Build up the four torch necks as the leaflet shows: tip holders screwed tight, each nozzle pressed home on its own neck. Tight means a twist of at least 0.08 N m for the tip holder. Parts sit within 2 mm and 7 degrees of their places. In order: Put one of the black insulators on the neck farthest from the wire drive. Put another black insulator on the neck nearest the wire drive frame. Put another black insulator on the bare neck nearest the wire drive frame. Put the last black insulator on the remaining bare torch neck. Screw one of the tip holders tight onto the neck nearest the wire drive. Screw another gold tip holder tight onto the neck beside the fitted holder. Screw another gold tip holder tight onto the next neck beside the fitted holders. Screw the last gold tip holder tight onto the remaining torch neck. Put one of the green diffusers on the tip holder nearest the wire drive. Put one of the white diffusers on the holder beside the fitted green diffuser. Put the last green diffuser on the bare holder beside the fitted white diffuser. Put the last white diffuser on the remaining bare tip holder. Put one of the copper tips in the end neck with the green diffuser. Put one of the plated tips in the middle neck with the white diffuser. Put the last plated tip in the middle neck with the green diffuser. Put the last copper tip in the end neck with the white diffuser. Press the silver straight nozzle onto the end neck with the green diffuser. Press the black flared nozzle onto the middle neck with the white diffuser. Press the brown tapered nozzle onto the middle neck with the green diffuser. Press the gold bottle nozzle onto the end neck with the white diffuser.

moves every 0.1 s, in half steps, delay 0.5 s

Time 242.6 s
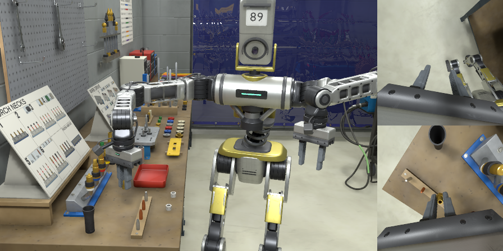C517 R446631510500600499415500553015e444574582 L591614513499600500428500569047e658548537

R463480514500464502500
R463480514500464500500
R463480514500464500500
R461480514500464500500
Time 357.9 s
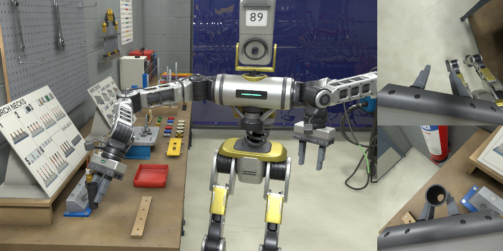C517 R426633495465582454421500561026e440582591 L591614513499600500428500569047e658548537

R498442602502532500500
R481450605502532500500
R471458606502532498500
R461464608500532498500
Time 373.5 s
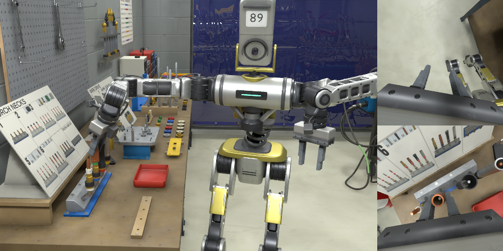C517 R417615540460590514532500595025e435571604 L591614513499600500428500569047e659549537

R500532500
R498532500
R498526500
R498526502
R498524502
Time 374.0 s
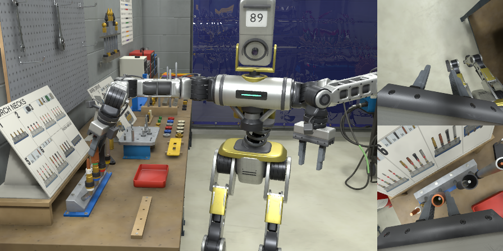C517 R418617540460590514532500595025e435572604 L591614513499600500428500569047e659549537

R498526502
hold
hold
hold
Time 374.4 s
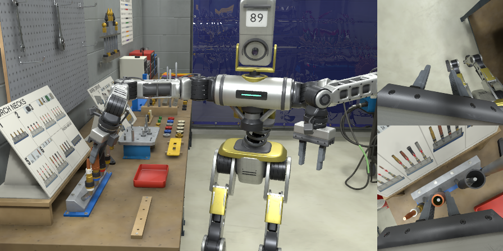C517 R417622539459590513532500595025e435574604 L591614513499600500428500569047e659549537

R500512502
R500506502
R500502502
R502498502
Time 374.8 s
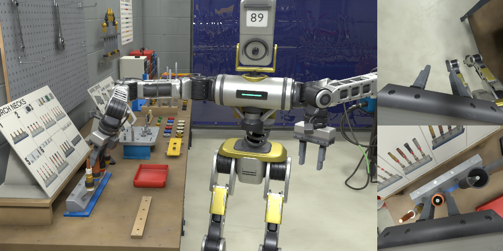C517 R417624539459590513532501595025e435574604 L591614513499600500428500569047e659549537

hold
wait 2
R502498500500500500519
hold
hold
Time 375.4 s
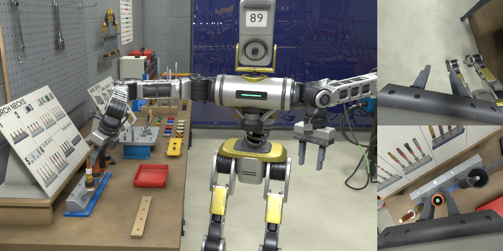C517 R417624539459590513532501595025e435574604 L591614513499600500428500569047e659549537

hold
R500488500
R500470500
R500444502500500498500
R498418504500498496500
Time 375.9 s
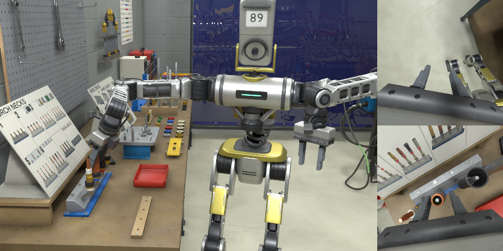C517 R418624539459590513532501595044e435574604 L591614513499600500428500569047e659549537

R493410522498496494500e497470518
R485424549498494494500e493474550
R473454576497492492500
R466490592499492490500
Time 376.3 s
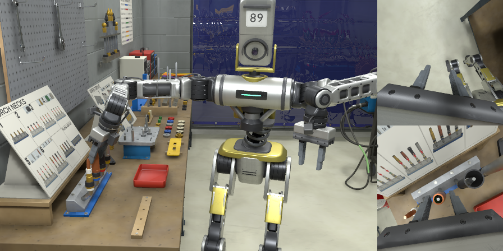C517 R418617540460591513532500595044e435572604 L591614513499600500428500569047e659549537

R464512600499492490500
R465522602499492490500
R467522602497492490500
R469522602497492490500
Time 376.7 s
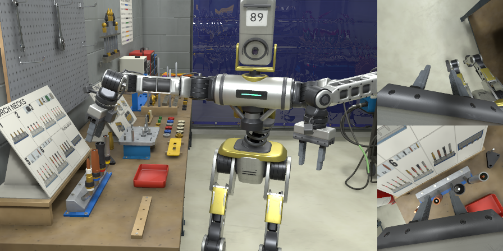C517 R414602549464593510528501596044e433568613 L591615513499600500428500569047e659549537

R473522605499494490500
R479522605499494490500
R483524607499492492500
R487526607499492492500
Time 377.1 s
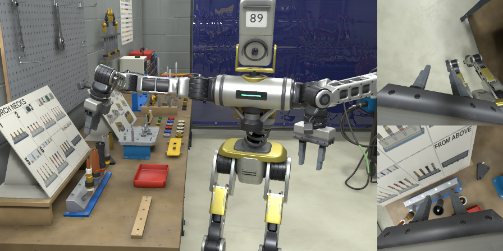C517 R407605570470595506522501598044e434573635 L591614513499600500428500569047e659549537

R491526608501492490500
R493526606501492490500
R497526606499492490500
R503526606499492490500
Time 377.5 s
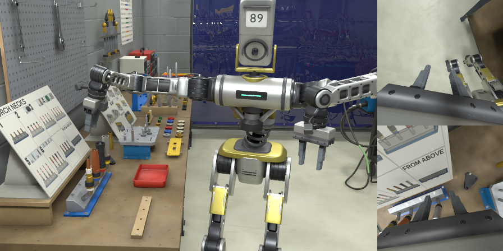C517 R402610593477597503517501599044e440577655 L591614513499600500428500569047e659549537

R507526607499492490500
R511526605499492490500
R513528607501494490500
R515528607501494490500e554510537
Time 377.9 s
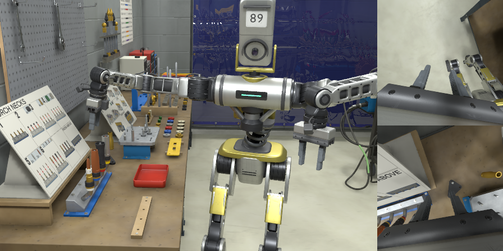C517 R400616615484599501510500599044e451579671 L591614513499600500428500569047e659549537

R515530605501492490500e550512531
R518534601501492490500e545512525
R515538581501494492500
R509540547500494494500
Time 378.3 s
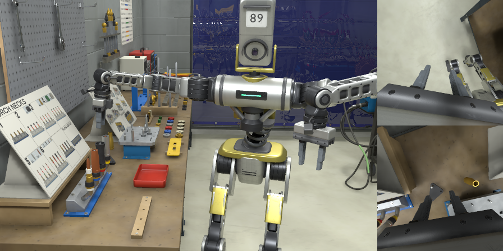C517 R402622638491600500505501600044e463580682 L591614513499600500428500569047e659549537

R503534518
R500520506
hold
R500502498
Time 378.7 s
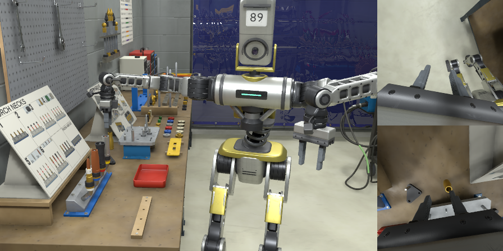C517 R405629659498600499500501600044e472583687 L591614513499600500428500569047e658549537

hold
hold
hold
R498520498
